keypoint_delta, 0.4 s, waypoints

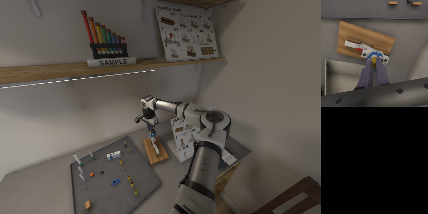R -69 513 543, 1 100 5, -80 -2 61, 10. Base. Head 0 31. Camera 697, 0 52 85, 100 0 0

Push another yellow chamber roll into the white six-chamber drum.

R500516500511500492489500508 B499500500 E501499
